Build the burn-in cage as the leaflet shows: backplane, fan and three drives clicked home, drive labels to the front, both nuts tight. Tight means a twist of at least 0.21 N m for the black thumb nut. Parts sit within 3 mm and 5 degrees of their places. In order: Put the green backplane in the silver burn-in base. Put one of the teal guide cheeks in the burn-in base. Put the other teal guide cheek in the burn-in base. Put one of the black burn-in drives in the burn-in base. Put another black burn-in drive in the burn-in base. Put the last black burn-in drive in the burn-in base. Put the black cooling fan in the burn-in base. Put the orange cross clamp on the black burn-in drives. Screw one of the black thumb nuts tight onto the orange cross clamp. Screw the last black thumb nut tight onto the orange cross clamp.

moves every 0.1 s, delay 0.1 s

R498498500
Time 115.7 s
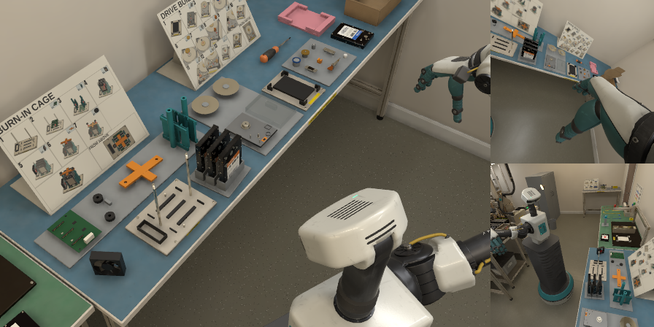C548 R603701473500600500450500586096t515488623i521606624m504606625r487607622l472604602e653703404

R498495500e500501503
R498489500e501494502
R499481499e501486501
R498474499e501475497
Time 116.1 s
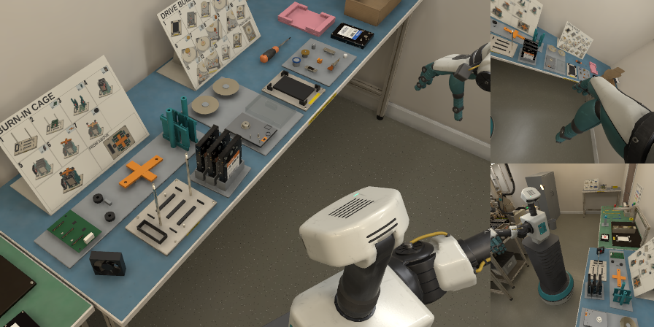C548 R604697473500600500450500586096t515488623i521606624m504606625r487607622l472604602e653699402

R498469500e498464491
R497470501e498467494
R497474501e501476501
R497476502e502481504
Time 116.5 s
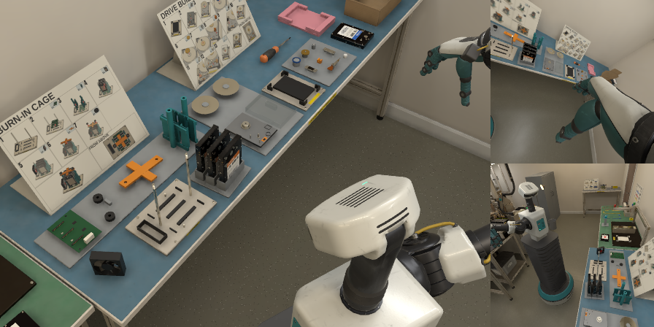C548 R603686473500600500450500586096t515488623i521606624m504606625r487607622l472604602e652684399

R498477502e502483505
R498477501e502482504
R497478501e502483504
R497480501e503489508
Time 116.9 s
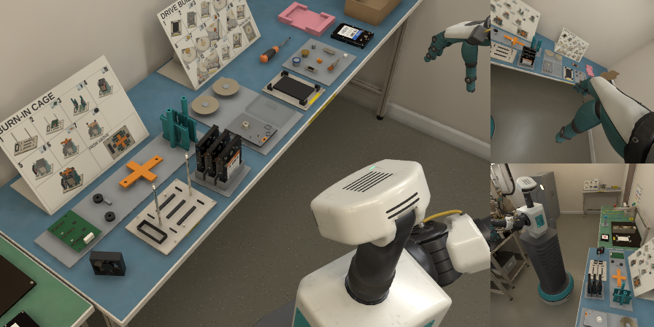C548 R604678473500600500450500586096t515488623i521606624m504606625r487607622l472604602e653677398

R497486501e505501515
hold
hold
hold
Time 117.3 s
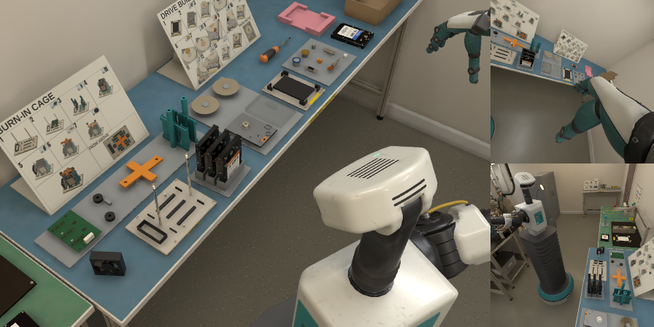C548 R603674474500600500450500586096t515488623i521606624m504606625r487607622l472604602e654674402

hold
hold
hold
hold
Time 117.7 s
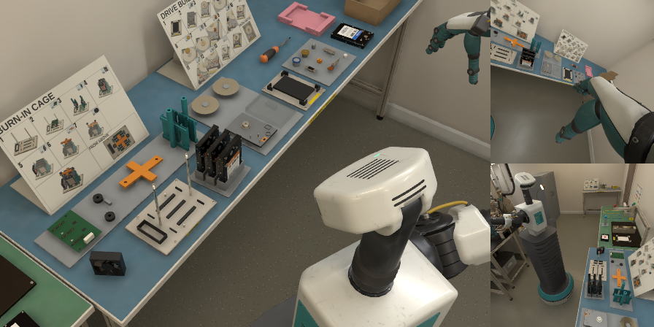C548 R603674473500600500450500586096t515488623i521606624m504606625r487607622l472604602e654674401

Ri501500500r500487501l500497502
Ri502500500m501500500r500460494l502476507
Ri502500500m502500500r502439468l506444494
Rm502500500r503449451l507439465
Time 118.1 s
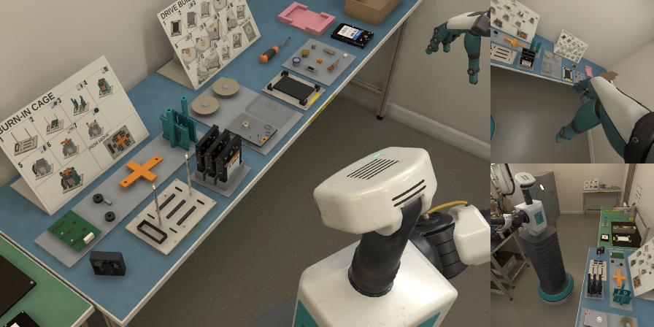C548 R603674474500600500450500586096t515488623i522605624m504606625r487578620l473589608e654674401

Rr502476453l504462454
Rr501496474l501491465
Rl500500488
Rr500500498l501500498
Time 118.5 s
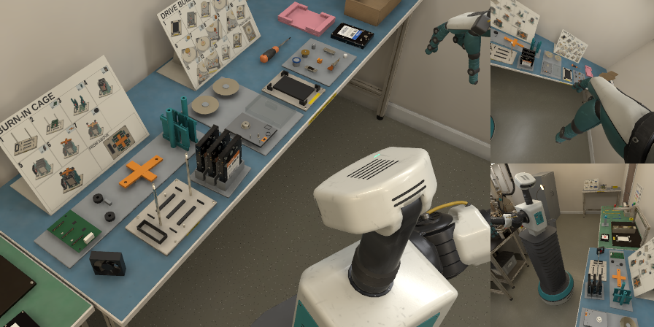C548 R603674473500600500450500586096t515488623i523606624m506606625r490541567l478539562e654674401

Rr500500499l501500498 B501500504
B502499512
B503499523
B504498534
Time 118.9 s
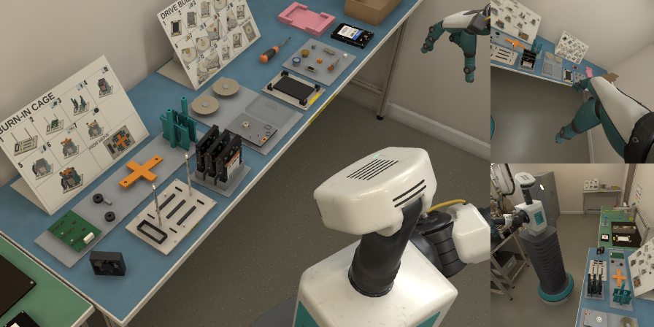C548 R599674476500600500446500584096t515488623i523606624m506606625r490540566l479538561e652674406

Rl500501499 B506498544
B508498554
B509497561
B509496567
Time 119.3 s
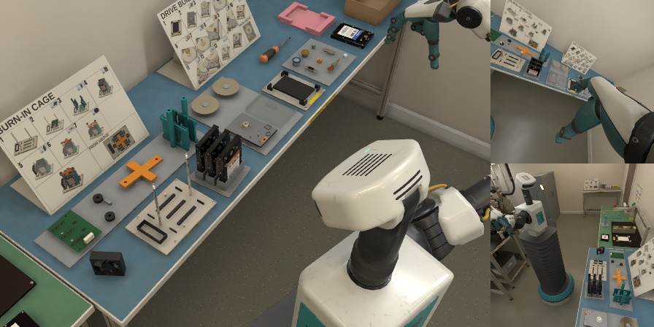C548 R578674487500600500434500575096t515488623i523606624m506606625r490540566l479539560e642673426

B510497573
B510497576
B510497577
B511496577
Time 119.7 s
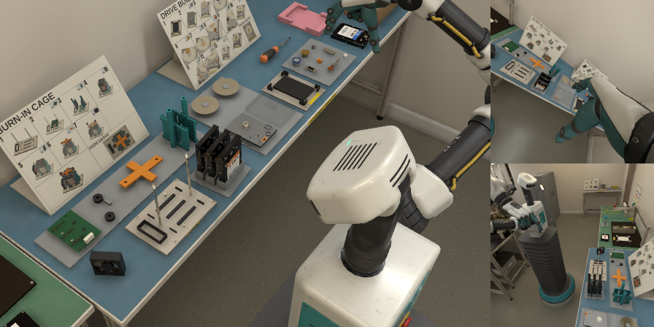C548 R546674497500600500418500558096t515488623i523606624m506606625r490540566l479539560e622673452

B511496575
B510497572
B509497567
B508497560
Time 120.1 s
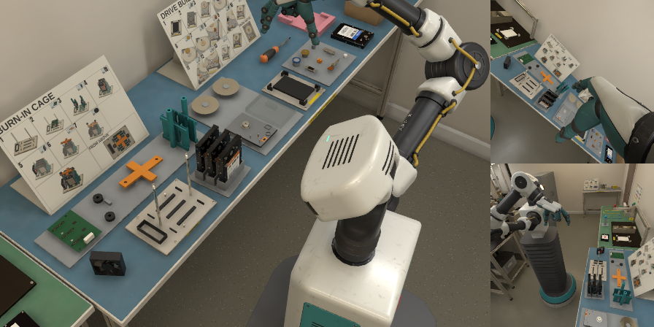C548 R517674499500600500409500541096t515488623i523606624m506606625r490540566l479539560e603673468

B507498552
B506498543
B505498532
B503499521
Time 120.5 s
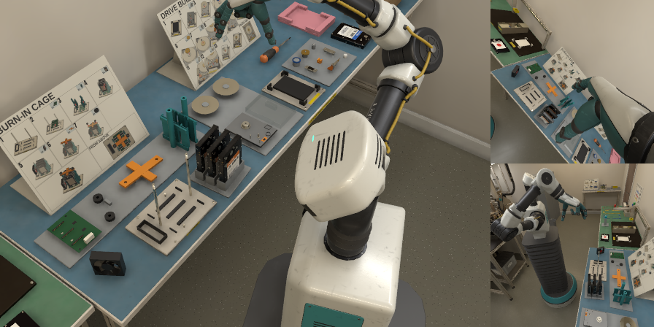C548 R495674497500600500404500527096t515488623i523606624m506606625r490540566l479539560e584673480

B501500511
hold
hold
hold
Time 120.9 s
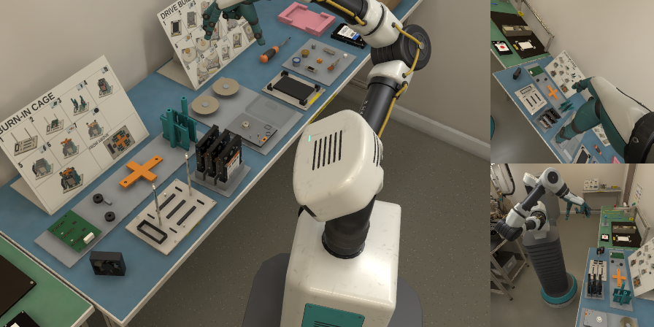C548 R491674496500600500403500524096t515488623i523606624m506606625r490540566l479539560e578673482

hold
hold
hold
hold
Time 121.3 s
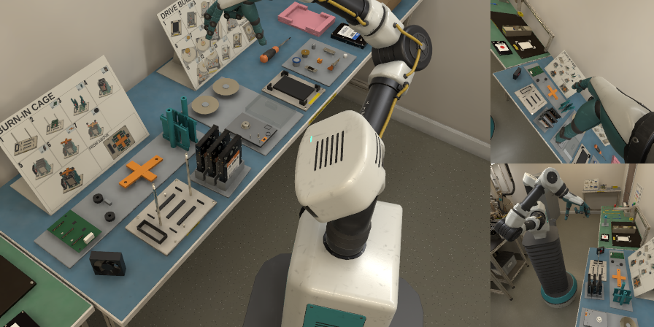C548 R491674496500600500403500524096t515488623i523606624m506606625r490540566l479539560e578674482

hold
R492501498501498500500t500502501i501497501m500498500
R483506498501495501500t500512501i500485501m500488500
R469517502502491502500t500511501
R457528506502487504500t500513501i500489500m500488500
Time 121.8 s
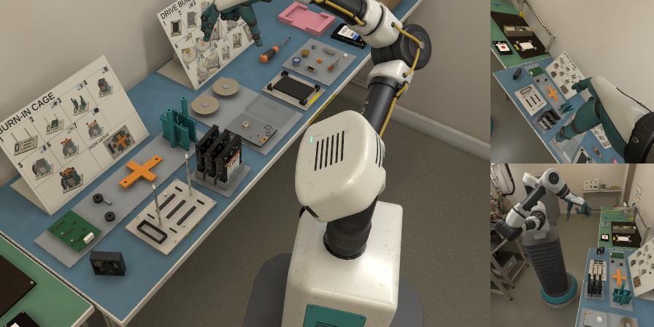C548 R489676496499600501402499521095t515492624i524600626m506603625r490540566l479539560e577673483

R446538507502485505500t500512500i500490500m500488500
R441543505502485507500t500512500i500488500m500488500
R444540501501487507500t500511500i500489500m500488500e478516510
R448536497500490508500t500511500i500489500m500488500e490484499
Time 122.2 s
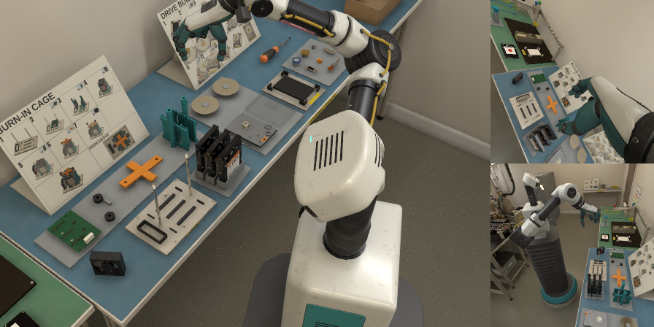C548 R466693499491600502400491499058t515509625i523581626m506584625r490540566l479539560e562688493

R452533495499494508500t500510500i500488500m500488500
R452533494497497508500t500509500i500488500m500488500
R455530496495500508500t500510500i500494500m500493500
R462524498495503506500t500509500i500496500m500495500
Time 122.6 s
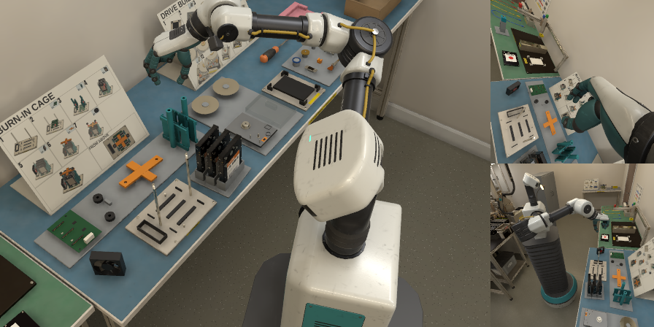C548 R447708498482598498402482491032t515521625i523567626m506569626r490540566l479539560e556667487

R471518499495504505500t500504500m500497500
R476514499495504504500t500501499i500498499
R478514498495504503500t500501500i500499500
R478514497495505502500m500499500
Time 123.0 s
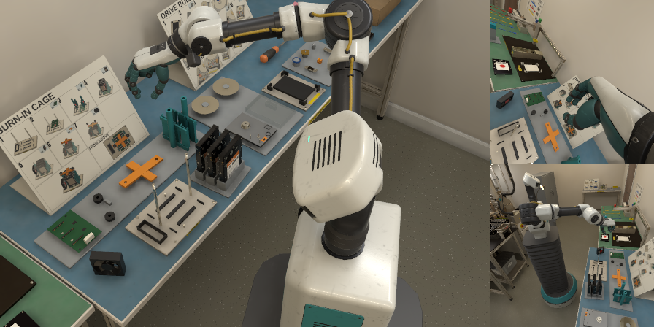C548 R435717497476597491403475497023t515527624i523564625m506566625r490540566l479539560e543655482

R479514497495507502500
R486510498496506501500
hold
R500499499
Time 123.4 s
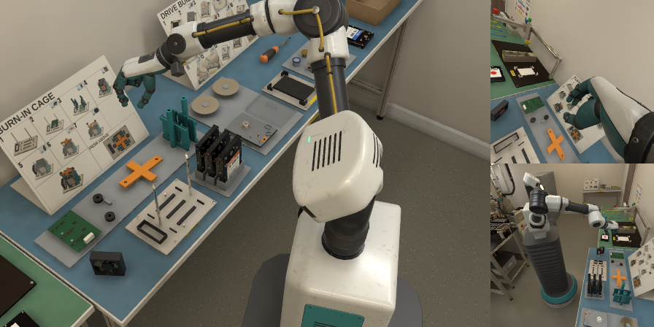C548 R428722497473596487404474505021t515528625i523564626m506565625r490540566l479539560e533651478

hold
hold
hold
hold
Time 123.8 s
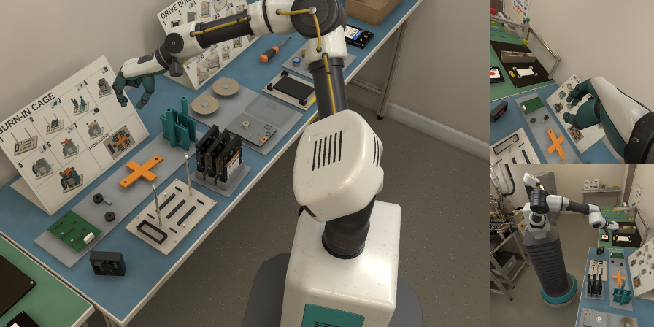C548 R428722497473595487404474506021t515528625i523564626m506565625r490540566l479539560e532650477

hold
hold
hold
R502497497
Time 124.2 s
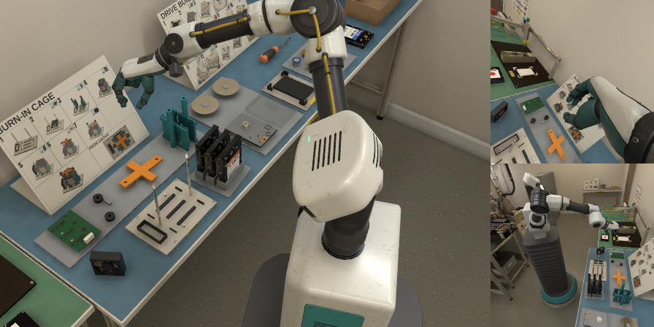C548 R428722497473595487404474506021t515528625i523564626m506565625r490540566l479539560e532650477

hold
R501497497
hold
hold
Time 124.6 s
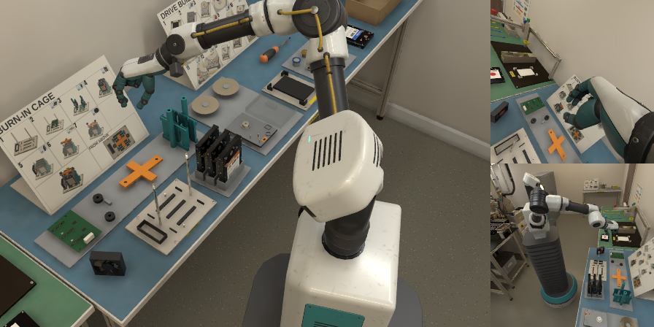C548 R428721496473595487404474506021t515528625i523564626m506565625r490540566l479539560e533650477

hold
R504501498501497500500
R509506498503494499500
R518516501507488498500
R525526504509482498500
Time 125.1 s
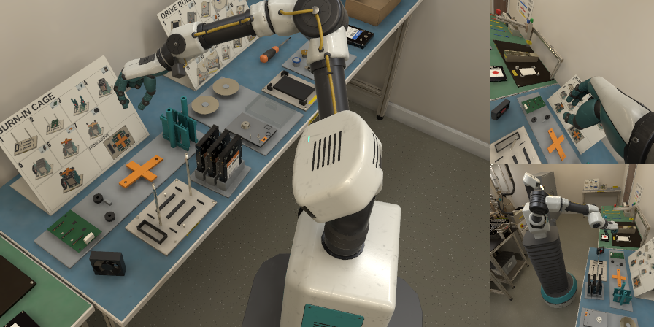C548 R430724496475596488403475500021t515528625i523564626m506565625r490540566l479539560e536654481

R529535505512477499500
R529540503514474500500
R523542498515474502500
R515541494515476503500e519556520
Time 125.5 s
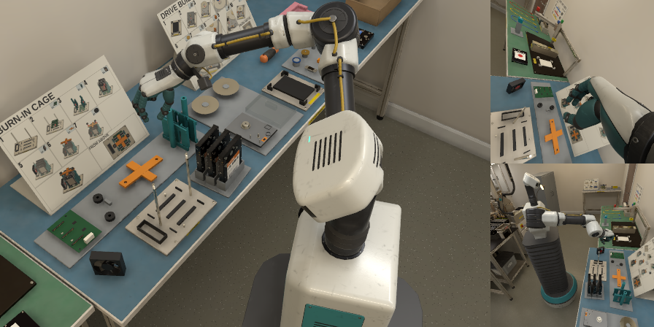C548 R442739499478598497409479464021t515528625i523564626m506565625r490540566l479539560e548675492

R506533489514481505500e506534509
R499527487512484507500e491499501
R496520488509488507500e477474494
R494512490507493506500e471468489
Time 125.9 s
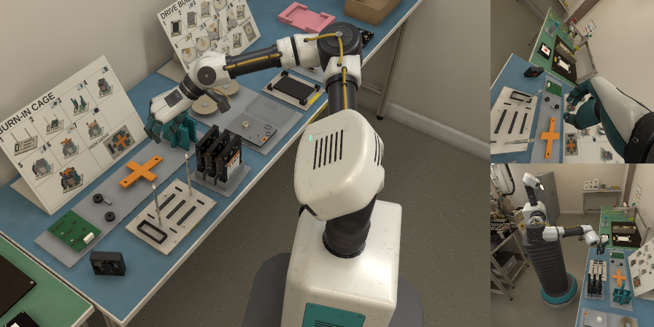C548 R443753495469595508424481438021t515528625i523564626m506565625r490540566l479539560e545677493

R493504493505497504500e477478492
R496500496503499503500
hold
hold
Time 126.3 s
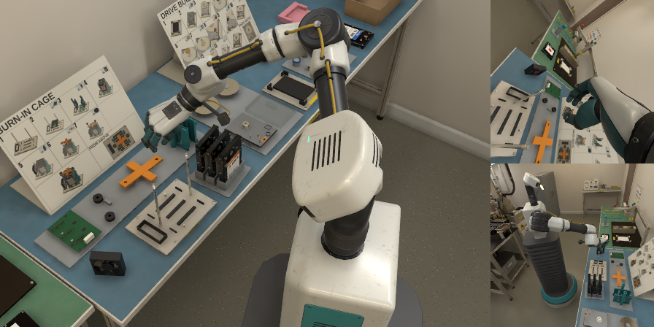C548 R441755493464592512428481434021t515528625i523564626m506565625r490540566l479539560e539672491

R501498499
hold
hold
hold
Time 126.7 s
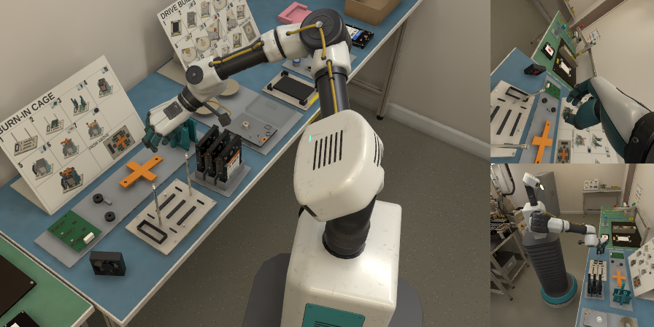C548 R441755494464592512428481434021t515528625i523564626m506565625r490540566l479539560e539672491

hold
R500495503500499501500
R501491509499499502500
R505488522498500503500
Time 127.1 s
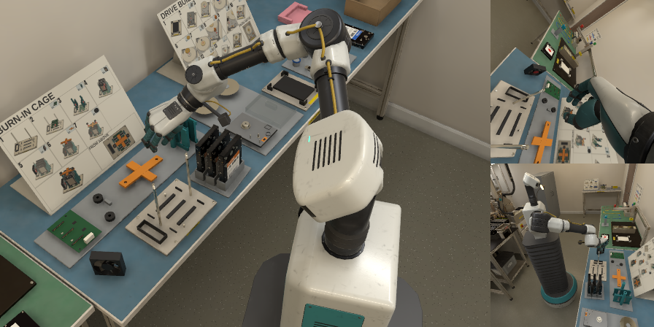C548 R441755494463592512428480433021t515528625i523564626m506565625r490540566l479539560e539671491

R509490535497501503500
R514498543495503502500e513526508
R516505542495504501500e502515504
R510505527497503501500e500508502
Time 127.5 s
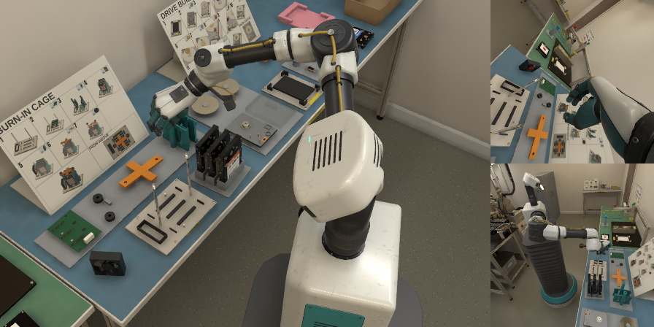C548 R444752507460591508428474435021t515528625i523564626m506565625r490540566l479539560e546681494

Re500503501
R501498498
R501497497
hold
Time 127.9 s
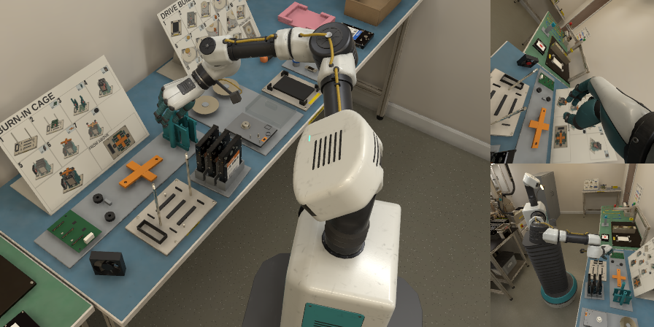C548 R446754514459591507427472438021t515528625i523564626m506565625r490540566l479539560e546683494

hold
hold
hold
hold
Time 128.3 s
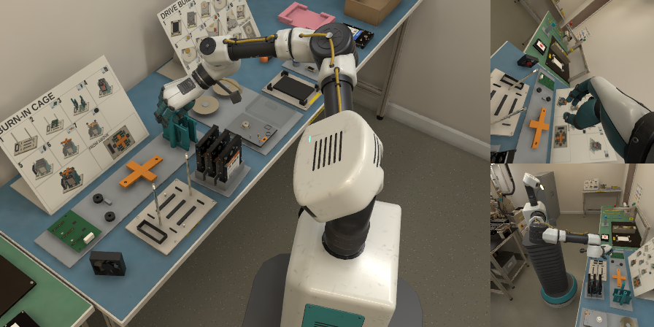C548 R446754514459591507427472438021t515528625i523564626m506565625r490540566l479539560e546683495

R502499499
R503500500499501500500
R504500501
R505501501499501499500
R506502501498501499500e508515502
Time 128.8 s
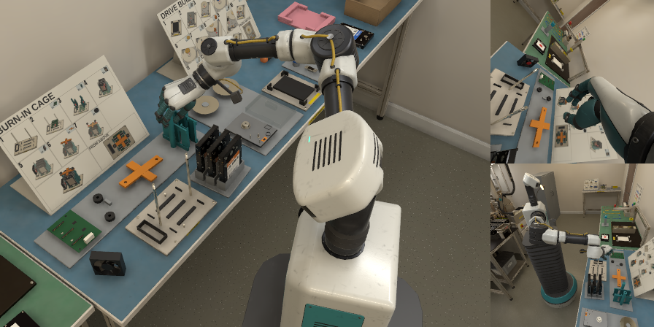C548 R447754515459591506426471439021t515528625i523564626m506565625r490540566l479539560e547686495

R506503502498501499500e510518503
R505504502498502499500e509520503
R505505502498502498500e509522502
R504505502498502498500e509525502
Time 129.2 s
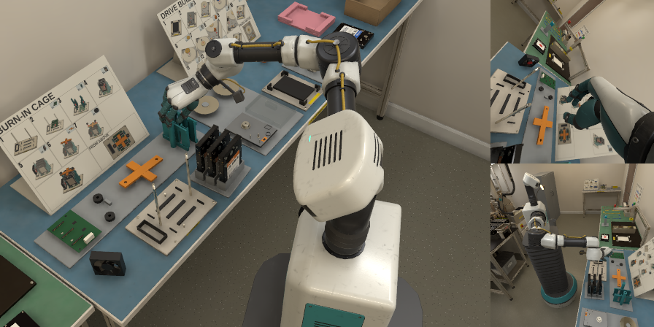C548 R449756516461592504425471441021t515528625i523564626m506565625r490540566l479539560e550690496

R504507503497503498500e508528502
R502508503497504498500
R500509503497504498500
R498509501498504498500
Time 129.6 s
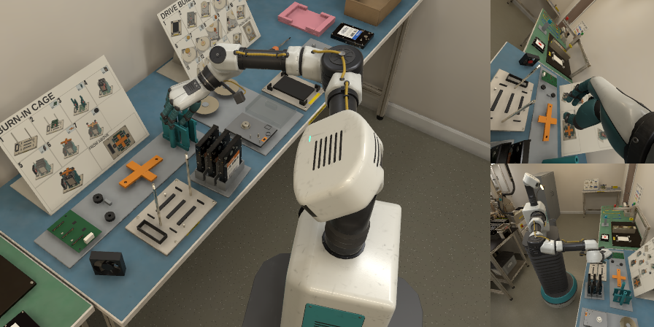C548 R450760518464593502421471446021t515528625i523564626m506565625r490540566l479539560e553704496

R496510501497505498500
R493509501497506498500
R489509500497507498500
R486508499498508498500
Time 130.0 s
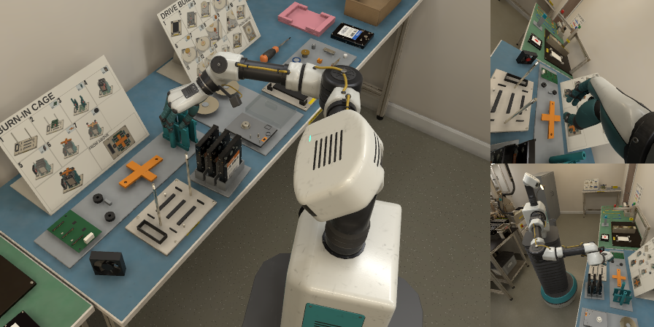C548 R448765519467594500417471453021t515528625i523564626m506565625r490540566l479539560e552718495

R483507497498508498500
R479505496497509498500
R475503495497510499500
R473500494497512499500
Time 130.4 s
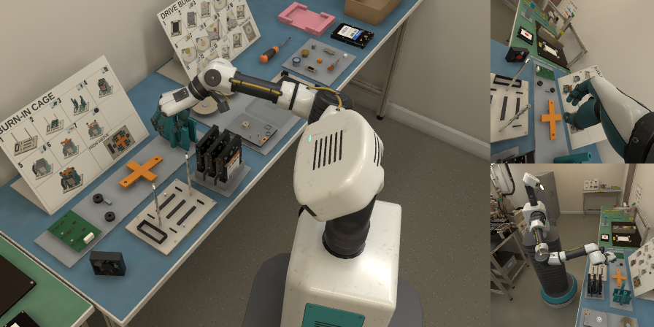C548 R441768519470595499411471465021t515528625i523564626m506565625r490540566l479539560e545734491

R471496493497512499500
R468492491497513500500
R466489490497514501500
R468490489497515501500
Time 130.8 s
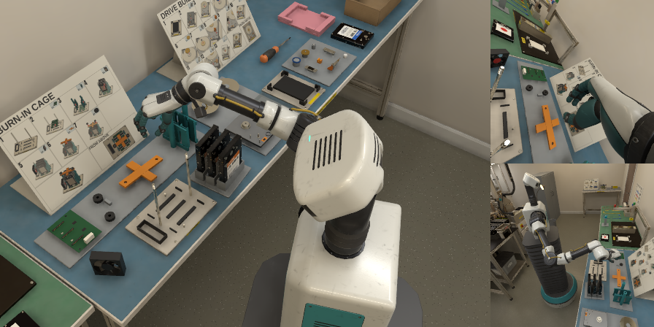C548 R430767517470596500406471480021t515528625i523564626m506565625r490540566l479539560e535744487

R470497488497515499500
R472505486497514497500
R474507484497513495500
R474506481496514495500
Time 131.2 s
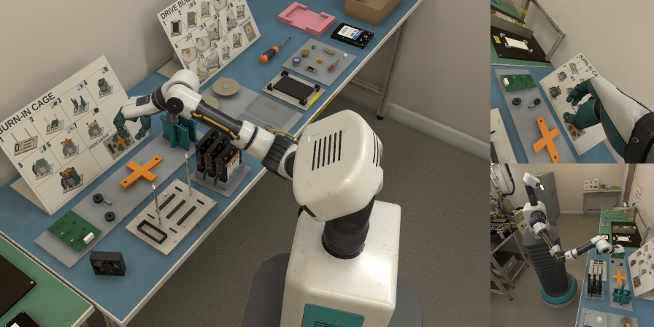C548 R417766512472596500404472501021t515528625i523564626m506565625r490540566l479539560e520754477

R475504478497514495500
R476503475497513494500
R477500473497512494500
R478498470498512494500
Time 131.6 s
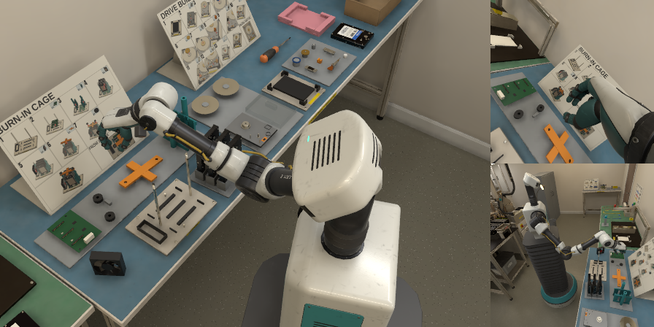C548 R407769504479598499404480521021t515528625i523564626m506565625r490540566l479539560e504759464

R481496469498512494500
R482493468499511495500
R484490468499510496500
R485488467499510496500
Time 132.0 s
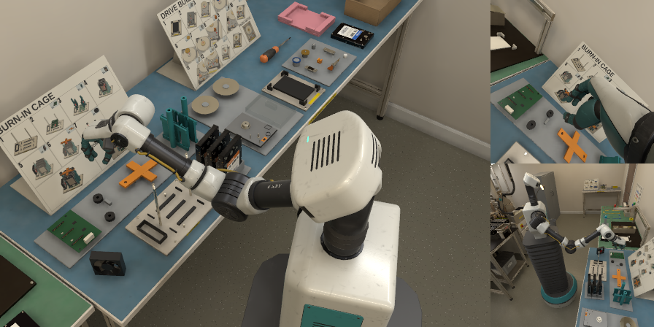C548 R397768491488599499409489539021t515528625i523564626m506565625r490540566l479539560e487758447

R488486469500509496500
R489485469500509496500
R491485471500508497500
R492486472500507497500
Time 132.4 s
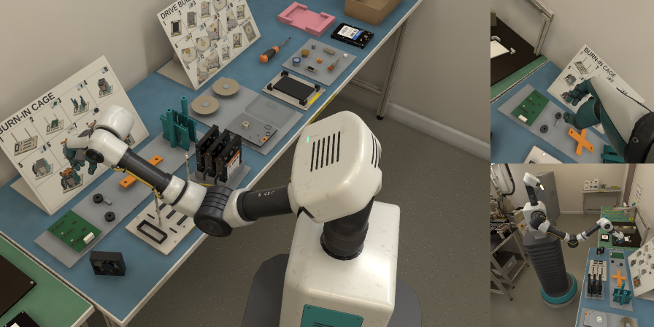C548 R392763478493600499414494551021t515528625i523564626m506565625r490540566l479539560e478754435

R494487474500505497500
R494488476501504497500
R495491479501503497500
R496492481500502497500
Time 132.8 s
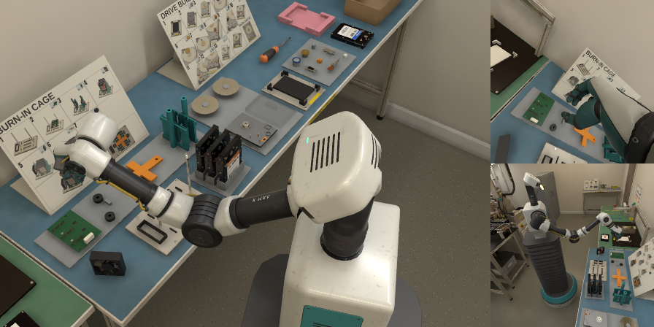C548 R390759470496600500418497557021t515528625i523564626m506565625r490540566l479539560e475752428

R498494485500502498500
R498495488500501498500
R499496493
R500497495
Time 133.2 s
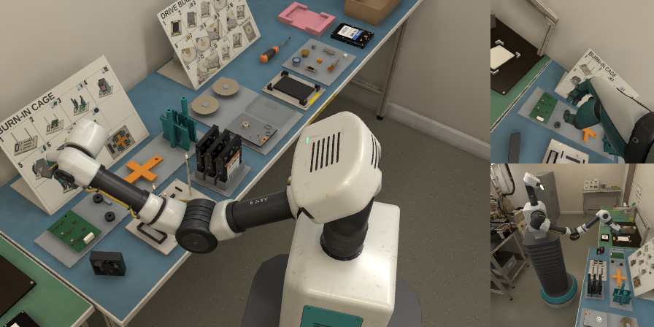C548 R388757463500600500419500559021t515528625i523564626m506565625r490540566l479539560e471748423

hold
hold
R500505498501500500500
R500514497501500499500
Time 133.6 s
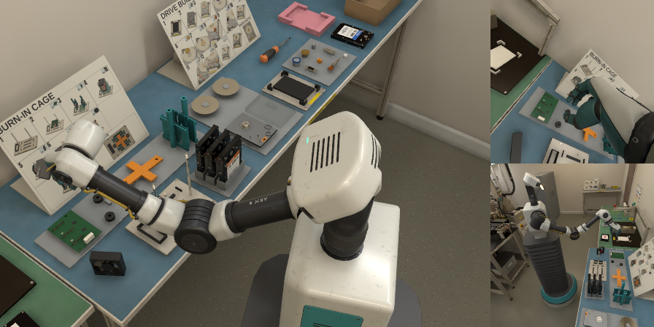C548 R388757463500600500419500559021t515528625i523564626m506565625r490540566l479539560e472749423

R500532497501500498500
R500548499501499499500
R500566500501500500500
R501572500500501502500
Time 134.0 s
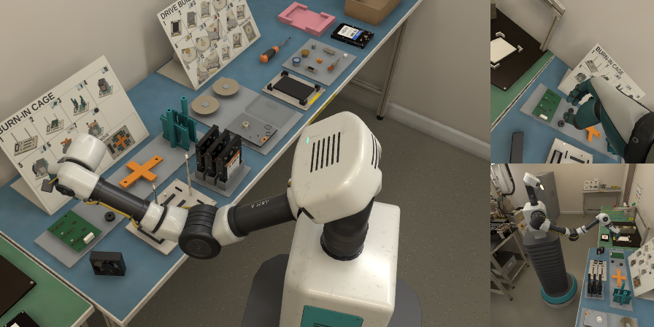C548 R388769462502600501419501558021t515528625i523564626m506565625r490540566l479539560e474753422

R501565499
R501553499
R501536499
R502525499500500501500
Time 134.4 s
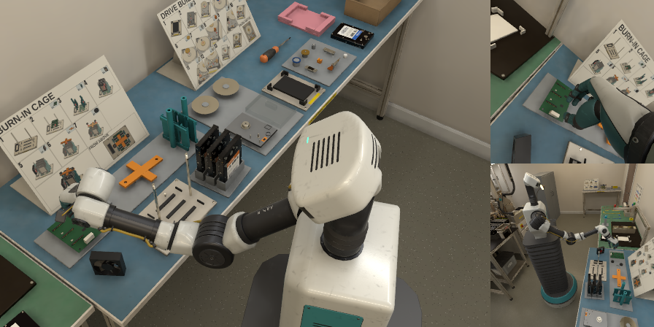C548 R388798463501600501419500559021t515528625i523564626m506565625r490540566l479539560e482762421

R501513499
R501507499
hold
hold
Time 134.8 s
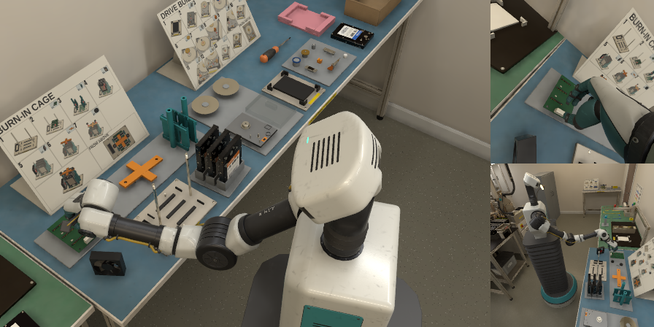C548 R388805463500600501419500559021t515528625i523564626m506565625r490540566l479539560e483762421

hold
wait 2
R501501499
R501504499
R502508499
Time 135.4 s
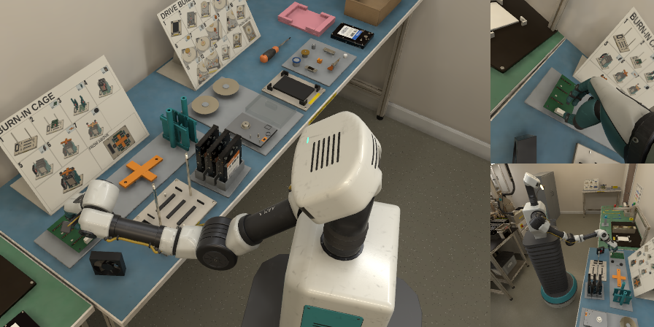C548 R388805463500600501419500559021t515528625i523564626m506565625r490540566l479539560e483763421

R502511499
R501514499499500500500
R501514499
R501513499
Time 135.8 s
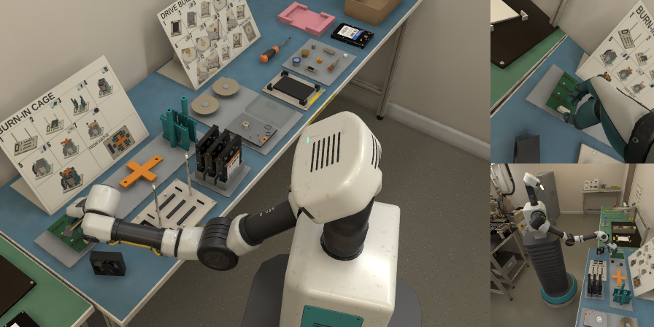C548 R388811463500600500419500559021t515528625i523564626m506565625r490540566l479539560e483763422

R501511499t500506500i500494500m500495500
R501508499
R500504499t500506500i500493500m500495500
R501501499t500506500i500493500m500494500
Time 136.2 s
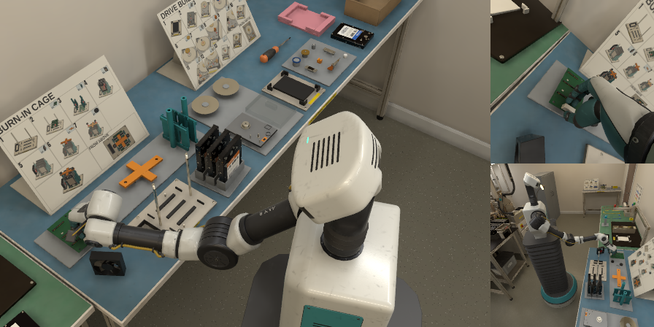C548 R388815463500600500419500559013t515532625i523560626m506561626r490540566l479539560e483763422

Rt500505500i500493500m500495500
Rt500501499i500498499m500494499
Rt500507498i499495498m500498499
Rt501518494i498492497m500494497r500500498l500500498
